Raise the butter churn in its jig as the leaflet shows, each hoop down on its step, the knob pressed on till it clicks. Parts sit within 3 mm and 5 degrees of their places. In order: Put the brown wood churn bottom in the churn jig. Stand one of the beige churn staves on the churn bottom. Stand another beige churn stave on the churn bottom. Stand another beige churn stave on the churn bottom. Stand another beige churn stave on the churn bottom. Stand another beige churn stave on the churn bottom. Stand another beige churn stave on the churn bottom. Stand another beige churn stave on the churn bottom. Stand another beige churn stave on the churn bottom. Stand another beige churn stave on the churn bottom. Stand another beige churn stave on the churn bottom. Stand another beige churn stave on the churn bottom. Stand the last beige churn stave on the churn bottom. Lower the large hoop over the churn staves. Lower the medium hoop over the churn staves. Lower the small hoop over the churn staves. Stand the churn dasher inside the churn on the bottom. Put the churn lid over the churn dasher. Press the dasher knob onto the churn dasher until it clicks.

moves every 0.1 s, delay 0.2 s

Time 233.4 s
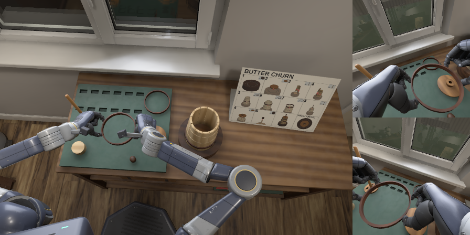C567 R456746338458591503506500600030t516516624i515578626m506544574r490540566l479539560e546693273 L421747340541591498495500400029t511483624i514422625m507456572r490459564l478460558e324701286

R545471499500503501500i501497500e519488466 L554470503500505499500
R546474499500503501500t505506500 L555474503501505499500t504498501i502504500
R548479499500504500500 L557479503501506499500m500500499r500500499e547486533
R549486499500504500500 L559484503500506499500t504498500l501500499e550487529
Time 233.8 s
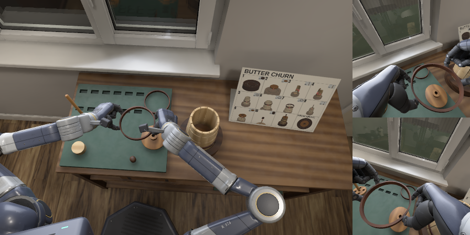C567 R477734338459591505513500599030t515516624i514578625m506544574r490540566l479539560e556686258 L442734343541591495489499401030t511483624i514421625m507456572r490459564l478460558e340693306

R550491499500504501500i502496500 L560489503500506499500e554494526
R551495500500505501500 L561494502500506499500t504499500i501503500e555499522
R551497500500505501500 L561497502500506498500e555500517
R550499500500504500500 L560498502501505498500m500500501l500500501e554500512
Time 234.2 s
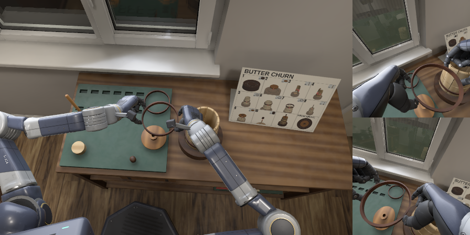C567 R500728338459591508519500598029t515516625i514578625m506544574r490540566l479539560e562687244 L465728345540591492482499402029t511483624i514421625m507456571r490459564l479460557e361688318

R550499500500504500500 L559498502501505499500r500500501e554502508
R549499500500504500500 L558498502501506499500e554503504
R545500500500504500500t505505499 L555500502500506498500
R531506500500503500500i501495500 L541505500500504498500t504500500
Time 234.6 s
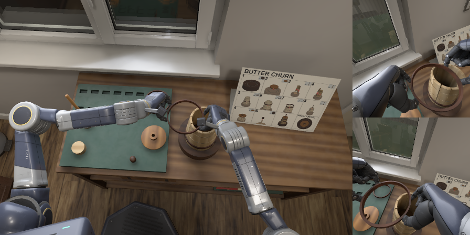C567 R524727339460591511527500596029t515516625i515578625m506544574r490540566l479539560e565691234 L490728348540591489475499403029t511483624i513421625m507456572r490459564l479460558e384688323

R515510500 L524510498
R502507499i501495501 L510507497
R495502499 Lt504498500
L502498496501501499500t504497500i502504500r500500499
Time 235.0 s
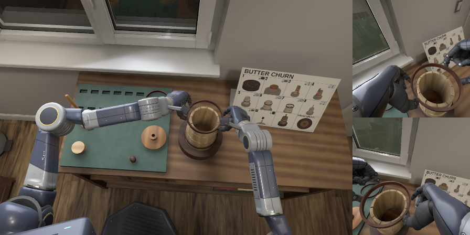C567 R540730339460591513531500595029t515516624i515578625m506544574r490540566l479539560e566696230 L507731350539591487470499405030t512484624i513421625m507456572r490459564l479460558e399691323

Lm500500499l500500499
Ri502495499 L503498496500501499500
Rt504504500
hold
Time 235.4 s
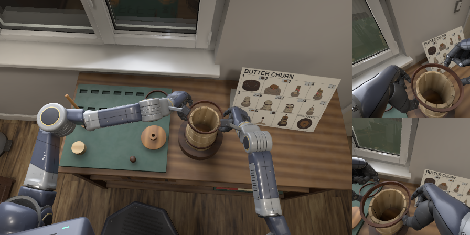C567 R540730339461591513531500595029t516517624i515578626m506544574r490540566l479539560e566696230 L507731350539591487470500405030t512484624i514422625m507456572r490459564l479460558e400692323

Li502503500
Rt504504500 Lt503498500
hold
R494500500 L503499495i501503500
R494504499 L503503494
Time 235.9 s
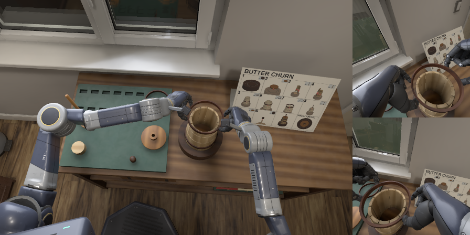C567 R540731339461591513532500595029t516516624i515577625m506544574r490540566l479539560e566696230 L507731350540591487470500405030t511484624i514422625m507456571r490459563l479460557e400692323

R493508498t503504500e500502501 L502507494i501504500
R493512498e500503501 L501510494
R493514499 L502511495i502503500
R494514500 L502513496
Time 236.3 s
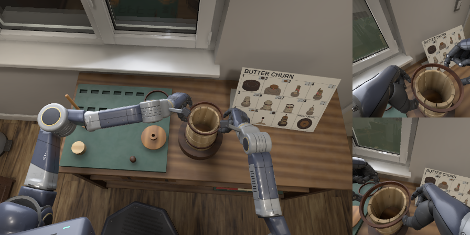C567 R540734338461591513531500595029t516516624i515577625m506544574r490540566l479539560e566697229 L507735350539591487470500405030t511484624i514422625m507456571r490459563l479460557e399693324

R494514500i501496499 L503514496e503506500
R494515500 L503514495e504506500
R494513499 L503512495l500500501e504507500
R494507499t503505500i501497500 L502507495
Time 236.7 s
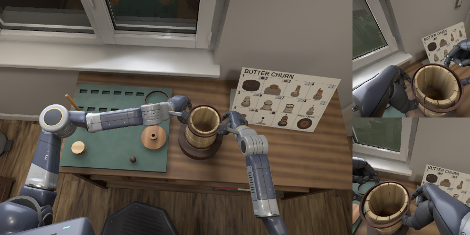C567 R540740338461591513531500595029t515516624i515577625m506544574r490540566l479539560e566700229 L507740350539591487470500405030t511484624i514422625m507456571r490459563l479460557e399695324

hold
R494500500 Ll501500500
Ll501500499
Rt503504500
Li501504500
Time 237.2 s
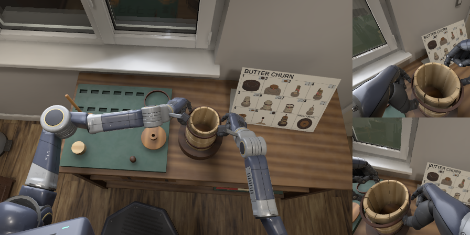C567 R540743338461591513531500595029t515517625i515577625m506544574r490540566l479539560e566701229 L507743350540591487470500405030t511484624i514422625m507456571r490459563l478460558e399697324

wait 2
R495504499i502497501 L503503495i502503500
R495509499 L503509495
R495513500 L502512496
R495515500t503503499 L502513496i502502500
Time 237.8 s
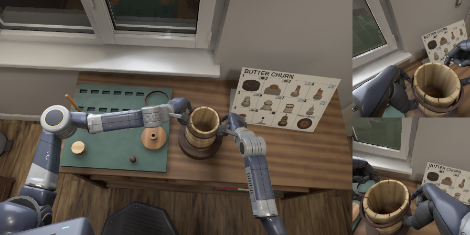C567 R540744338461591513531500595029t515517625i515577625m506544574r490540566l479539560e566702229 L507744350540591487470500405030t511484624i514422625m507456571r490459563l479460557e399697324

R494517500 L502516496i501502500m500500501l500500501
R494520500i501496499 L503519496i501503500e504510499
R495521499e499510501 L503519496t503497501i501504500e504508499
R495519499 L503518495m500500499l500500499e505508499
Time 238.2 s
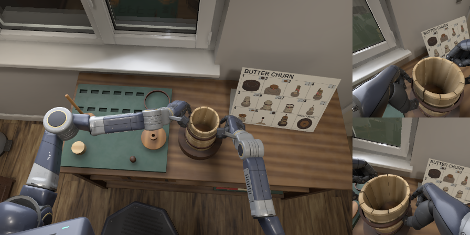C567 R540750338461591513531500595029t515517624i515578626m506544574r490540566l479539560e565706229 L507751350540591487470500405030t512484624i514422625m507456571r490459563l479460557e399702324

R495514499t503503500 L503514495t504497500
R494511500 L503509496
R494510500 L502508496t504498500i502503500
R493509500 L502508496i502502500
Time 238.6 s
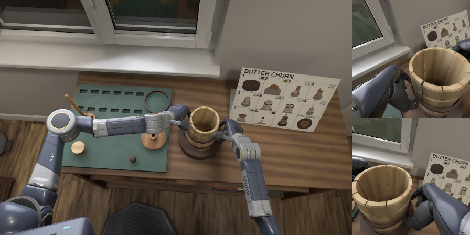C567 R540759338461591513531500595029t515517624i515577625m506544574r490540566l479539560e565710228 L507759349539591487470500405030t511484625i514422625m507456571r490459563l479460557e400705323

R494505499 L502505496m500500501l500500501
Li501502500
R494502500 Lt503499500r500500501
Lt503498500
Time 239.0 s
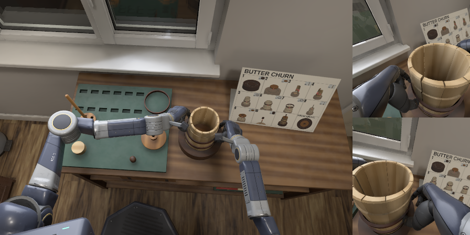C567 R540762338461591513531500595028t515517624i515577625m506544574r490540566l479539560e565712228 L507762349540591487470500405030t512484624i514422625m507456571r490459563l479460557e400707323

Rt503502501 Li501503500
Lt503497500
Li501504500m500500499r500500499l500500499
R496500499500500501500 L500500497
R499500498t504502500i501497501 L497499498
R503500497i501498501 L494499499i501503500
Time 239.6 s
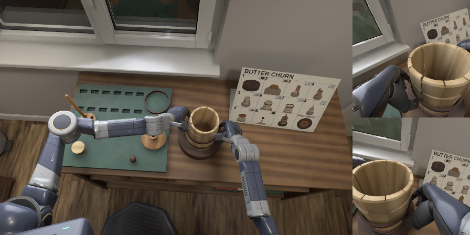C567 R540762338461591513531500595028t515517625i515577625m506544574r490540566l479539560e565712228 L507762350540591487470500405030t512484624i514422625m507456572r490459564l478460558e400707323

R506499496 L491498500t502498500
R507498496t501501500i500501500 L491498501t501500500
R505498497t498499499i499502499 L492498502t500502500i500498500m500500503r500500502l501501502
R502497498t497498499 L495497501t500502500
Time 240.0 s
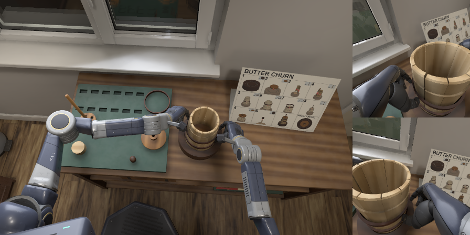C567 R542762337460591513531500595026t518518625i516575626m506544574r490540566l479539560e564713227 L505762350540591487469500405026t514482624i515425625m507456571r491459563l478460557e397707324

R500494499t497498500 L496496500t500499500i500501500l500500502
R500483499e502489501 L489495500i500501500r499500501l500500501
R500470499i500501500e503482501 L480494501e482495501
R500456499e503477502 L471494505501498502500r500500501e478492501
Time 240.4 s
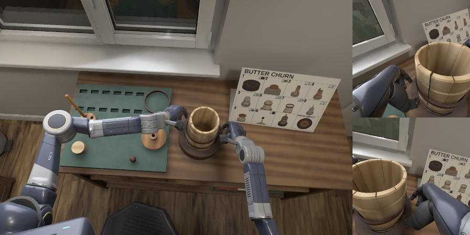C567 R544761337460591513531500595028t516517624i515577625m506544574r490540566l479539560e565713226 L503762350540591487469500405028t515483624i515424625m507456574r491460565l479461559e395707324

R501446499e503473503 L465496512501496504500e477492500
R501440498500499500500e502471504 L464503525502492508500e487493500
R496441498e500472504 L466510536502487511500e499494500
R478458496500496500500e499478506 L468514542502485513500e511495501
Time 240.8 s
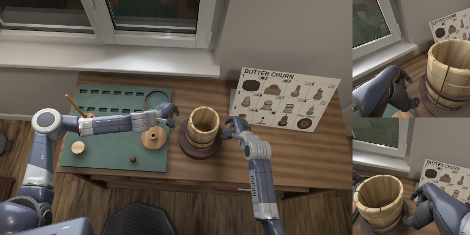C567 R545744337460591513532500595029t515516625i515577625m506544574r490540566l479539560e566703226 L492760353538592489472500404026t515481624i515425625m507456574r490460566l479461560e386704324

R458478494500493500500e499486507 L468516543502485514500e514497501
R447490493500491500500e499492509 L467515544502485515500e520500501
R447494493500491500500e499493511 L468515543501485514500e523502500
R455497494500493500500e499496510 L471520538500486513500
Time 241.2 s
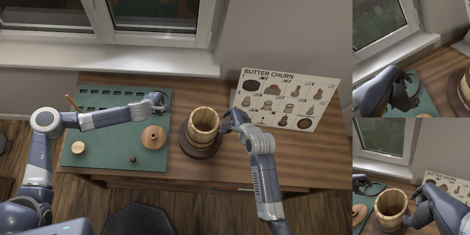C567 R536726335460591511526500597029t515516625i515577625m506544574r490540566l479539560e566693228 L477766371521598498493499400026t515481624i515425625m507456574r490460566l479461560e388702324

R466498495500494500500e499497509 L476523532499488511500
R481499497 L486523520500493507500
L494521508
L498512501
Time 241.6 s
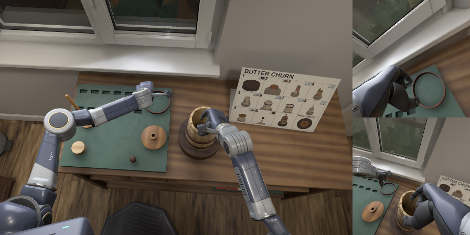C567 R517724333459591506515500599029t515516625i515577625m506544574r490540566l479539560e565690231 L464774389503600499513499401026t515481624i515425625m507456574r490460566l479461560e399704324

hold
L499499498500500500500
hold
hold
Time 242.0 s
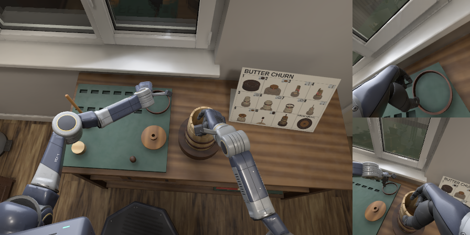C567 R516724333459591506514500599029t515516625i515577625m506544574r490540566l479539560e565690232 L463780391500600500515500401026t515481624i515425625m507456574r490460566l479461560e402708323

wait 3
R498499499
R497499499 L498499499
L497499499
R497499499
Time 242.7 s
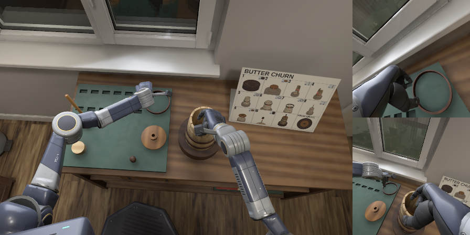C567 R516724333459591506514500599029t515516625i515577625m506544574r490540566l479539560e565690232 L463780391500600500515500401026t515481624i515425625m507456574r490460566l479461560e402708323

hold
hold
L499510499
L499521498
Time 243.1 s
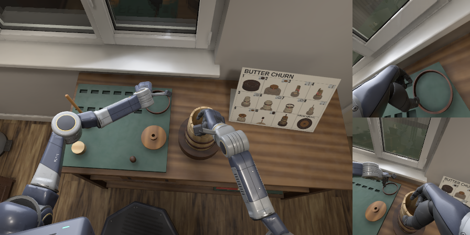C567 R515724333459591506514500599029t515516625i515577625m506544574r490540566l479539560e565690232 L462780391500600500515500401026t515481624i515425625m507456574r490460566l479461560e401708323

R499500500 L499526498
L498523499
L496518498
L494512497
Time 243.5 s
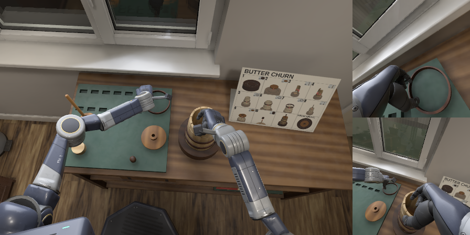C567 R515724333459591506514500599029t515516625i515577625m506544574r490540566l479539560e565690232 L462789391500600500515500401026t515481624i515425625m507456574r490460566l479461560e403712322

L489505496e491499501
L484501493
L479499490
L476499488
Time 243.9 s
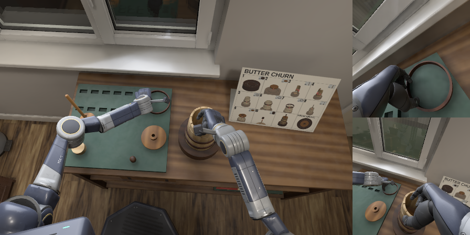C567 R515724333459591506514500599029t515516625i515577625m506544574r490540566l479539560e565690232 L458794389500600500515500401026t515481624i515425625m507456574r490460566l479461560e399714322

L474499487
L474499487
L475500486e475494500
L475500486
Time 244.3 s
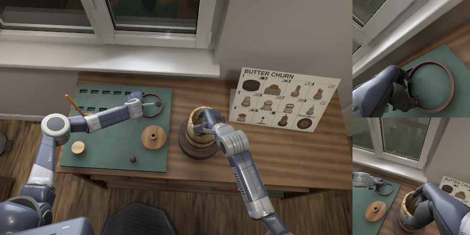C567 R515724333459591506514500599029t515516625i515577625m506544574r490540566l479539560e565690232 L449794385500600500515500401026t515481624i515425625m507456574r490460566l479461560e389713323

L475499487
R497500500 L475499487
R486500504500499500500 L475499487
R473502510500498500500 L476500487e478496495
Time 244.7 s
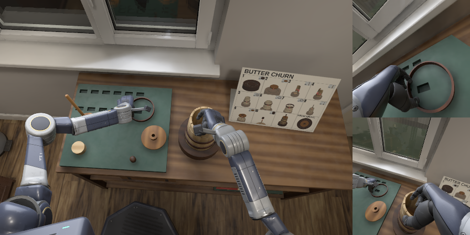C567 R515724333459591506514500599029t515516625i515577625m506544574r490540566l479539560e565690232 L438793379500600500515500401026t515481624i515425625m507456574r490460566l479461560e377711322

R460504517500497500500 L476500487e480496495
R450506521500496500500 L479499488e482496495
R446506523500496500500 L489493493e489495497
R445506524501496500500 L499487498500500499500e497492500
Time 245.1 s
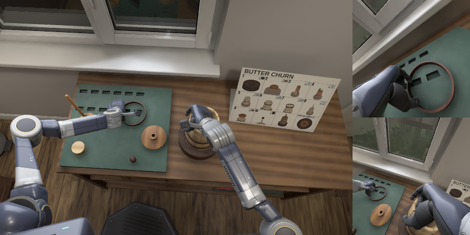C567 R499726340458591504510501600029t515516625i515577625m506544574r490540566l479539560e562688246 L427793373500600500515500401026t515481624i515425625m507456574r490460566l479461560e364709319

R446506523501497500500 L498483500501501494500
R447508523500497500500e471498545 L491482501502504488500t500503500i500498500
R448511524500496500500e467501544 L481485501502507481500
R450517526501496500500e465507541 L476490501502508475500t500502500
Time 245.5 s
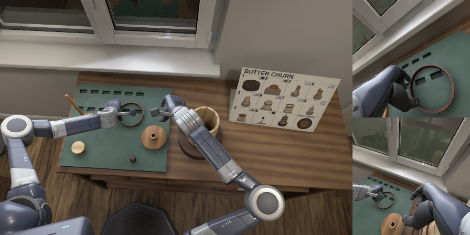C567 R478729349458591501505501600029t515516625i515577625m506544574r490540566l479539560e554687261 L426788373506600501514500401026t515481624i515425625m507456574r490460566l479461560e361706318

R458528527501497500500 L478494500501507477500
R468538527501498500500 L484495500501505483500
R483547525 L493496500501503490500
R495553522e480530515 L499498500
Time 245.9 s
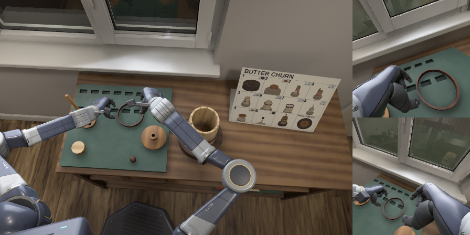C567 R458739361458591499499501600029t515516625i515577625m506544574r490540566l479539560e540690279 L418784374537593501503500400029t515483624i515423625m507456574r490460566l479461560e341708306

R501555520e482531511
R503555518e482536508
R503554513e483536505
R502551508e485531502
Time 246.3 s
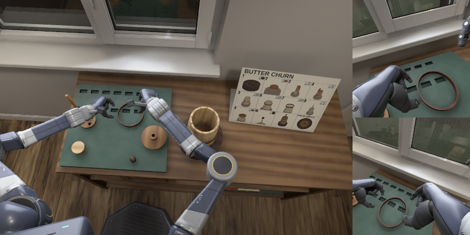C567 R455764372458591499498500600029t515516625i515577625m506544574r490540566l479539560e528707287 L418783374542591501502500400029t515483624i515423625m507456574r490460566l479461560e338708303

R503541503e488525501 L500500498
R503528500e492517500
R502514499e495509500
Re497503501
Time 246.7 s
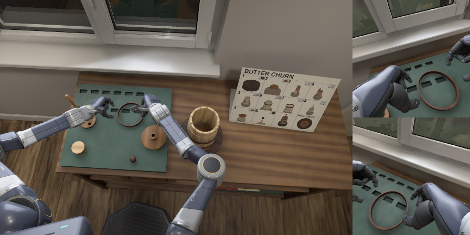C567 R455783375458591499498500600029t515516625i515577625m506544574r490540566l479539560e523717287 L417783374542591501502500400029t515483624i515423625m507456574r490460566l479461560e338708303

R501499499500500500500
hold
hold
hold
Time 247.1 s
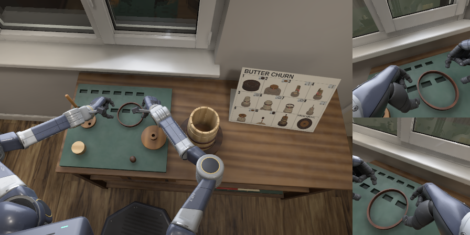C567 R455784375458591499498500600029t515516625i515577625m506544574r490540566l479539560e523717287 L417783374542591501502500400029t515483624i515423625m507456574r490460566l479461560e338708303

hold
R501499498
hold
R503499498 L502499498
hold
L502499499
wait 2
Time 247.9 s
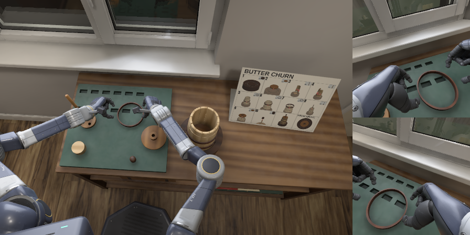C567 R456784375458591499498500600029t515516625i515577625m506544574r490540566l479539560e523717287 L417783374542591501502500400029t515483624i515423625m507456574r490460566l479461560e338708303

R502507498 L502508498
R503515498 L504517498
R502519498 L504520498e507515503
R501517499 L503518499
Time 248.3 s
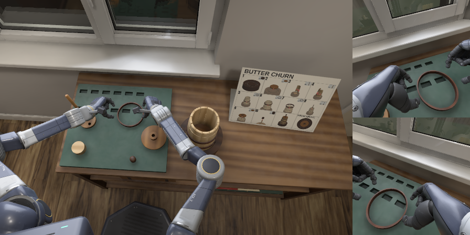C567 R456785375458591499498500600029t515516625i515577625m506544574r490540566l479539560e523718287 L418785374542591501502500400029t515483624i515423625m507456574r490460566l479461560e338709303

R501515499 L503516498
R501512499 L502513498
R499507498 L502507498
R497501498 L503502499
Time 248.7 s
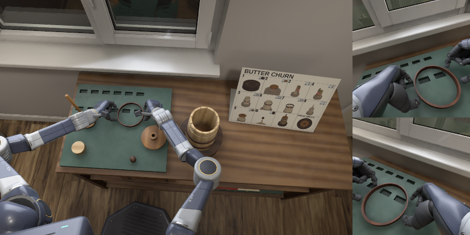C567 R457793375458591499498500600029t515516625i515577625m506544574r490540566l479539560e521723286 L419793374542591501502500400029t515483624i515423625m507456574r490460566l479461560e340716303

R496501498 L504502499
R497501499 L505502499
R498500499 L505502499
R497500498t500500499 L504502499t501501501
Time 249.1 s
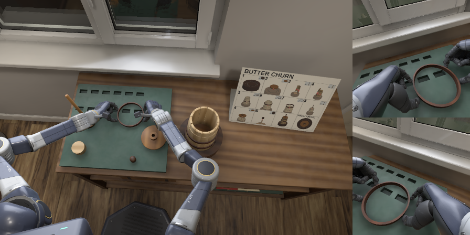C567 R455794375458591499498500600029t515516625i515577625m506544574r490540566l479539560e520724286 L420794374542591501502500400029t515483624i515423625m507456574r490460566l479461560e341717303

R497501498 L504502499
R497500499 L505502499
R497500499 L507502498
R496500499 L508502498t503500500
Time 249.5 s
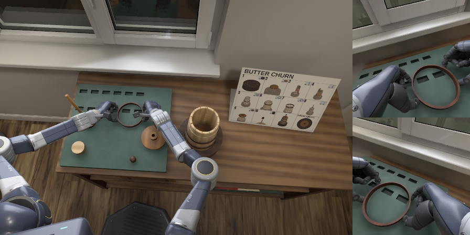C567 R454794375458591499498500600029t515516624i515578625m506544574r490540566l479539560e519724287 L421794374542591501502500400030t513484624i515423625m507456574r490460566l479461560e341717304

R496500499t501501501 Lt505499500
Ri500499501 L507503497
Lt506499500i501501500
Ri501499501 Lt507499500
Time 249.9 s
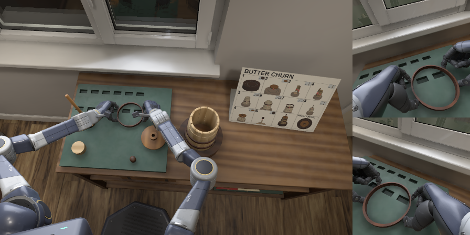C567 R454794375458591499499500600030t514515624i515578625m506544574r490540566l479539560e518724287 L421794374541591501502500400031t512485624i514422625m507456574r490460566l479461560e342718304

R497501498t503502500i501499500 Lt508499500i502501500
Lt508498501
R497500498i501499500 L506501498t508498501
R497495498t503502500 L507496497t504496500i501504500
R497488498e503492501 L507488497t502492499i501508499m500500498r500500498l500499498
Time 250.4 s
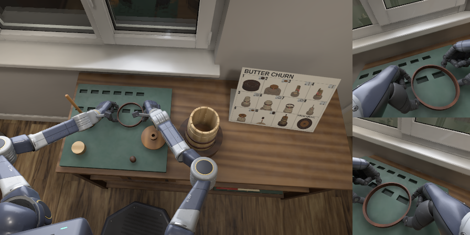C567 R454794375458591499499500600030t514516624i514578626m506544574r490540566l479539560e518724287 L421794374541591501502500400031t514485624i515422625m507456574r490460566l479461560e342718304

R496475497t505502500e506484503 L507475498t501488498i501512498m500500497r500500497l501500497e499484504
R498464496i502498499e510479502 L508465496t502489499i501511499e499475506
R506457492501501501500e518478498 L516457494500502499500t503492500i501508500m500500497r500500497l501499497
R514454489500502501500t506503500i502498499e525474493 L525454492500503499500t504497500i501503500m500500497r500500497l500500498
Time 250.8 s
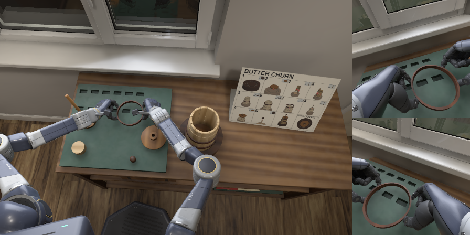C567 R455788375459591499499500600030t513516624i514578626m506544574r490540566l479539560e521720287 L422788374541591501502500400025t512481624i514425625m507456572r490460564l479461557e341715304

R521452487500502501500e528473489 L532453490500504499500t504500500i501501500m500500497l500500498
R524451486500502501500t507503500i502497500e528474486 L535452489500504499500t504501500i501500500m500500497r499499498l500499498
R525451486500503501500t504504500i501496500e526476484 L536451489500504499500t504502500i501499500m500500499l500499500
R524453486500503501500t503508499i501492500m500500498r500500498l500500498e523475484 L536452488500504499500t504502501m500500501r500499501
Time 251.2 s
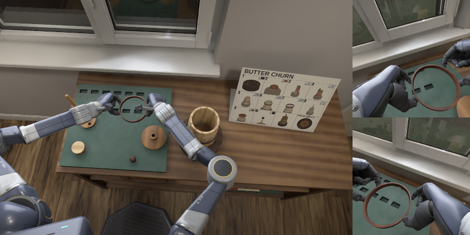C567 R463768371459591501502500600030t513516624i515578625m506544574r490540566l479539560e531709284 L430769372542591500499500400023t511479623i514427625m507456568r491460561l479461555e342702307

R523452486500502501500t502511499i500489499m500500497r500500497 L535452487500504499500t504502501i501499500m500500503r500500502l500501502
R523453485499502501500i501490499l501500497 L534452487499505499500l500501502
R525453485500502501500t503507499i501492499m500500497r500500497e517479481 L535452488500505499500i501500500m500500503r500501502l500501502e521474509
R527455484500503501500t504503500i501497500m500500497r500500497l501501497e517479479 L537454487500505499500t504500500e524475509
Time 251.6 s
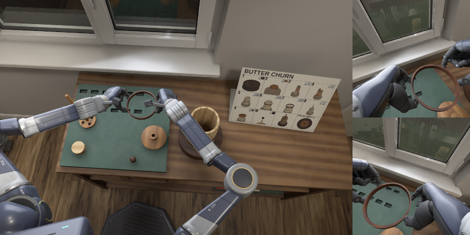C567 R476748366459591504508499600025t511519624i514575625m506544572r490540564l479539558e543698277 L443749368542591498495500400027t511482624i514424625m507456569r490459562l479460555e348691311

R532461482500503501500t504500500i501499500m500500497e518483475 L542460485500505499500r500500502l501500501e529481511
R538469480500504501500t504499501i501500501m500500497r500501498l500501498e519489471 L548469484500505499500l501500501e534487513
R543480478500505501500t504499501m500500499l499500500e520495467 L553480482500506499500m500500501e540493515
R546489476499505501500t504499500i501501500m500500501r499501500l500500501e520500465 L556488482500507499500l500500501e543497514
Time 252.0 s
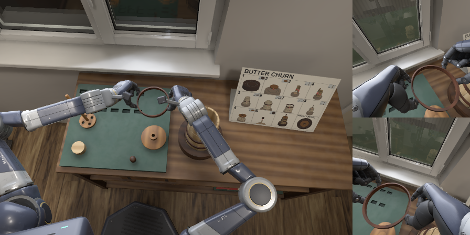C567 R490731360459591506513499599023t511520624i514574625m506544568r491540561l479540555e551689266 L458731364541591495489500401029t510484624i514423625m507456572r490460564l479461557e357681314

R547495476500505501500t504499500m500500503r499500502l500499502e518504464 L557493481500507499500e546500513
R547498477500505501500t504498500i501501500e515506465 L557497481500506499500t505498500i501502500e548503511
R547499477500505501500m500500502r500500502l500500502e512507466 L556498480500506499500t504497500i501503500m500500499r500500499l500500499e549505508
R546499477500505500500m500500502r500500502e510508467 L555499480500507499500e549506505
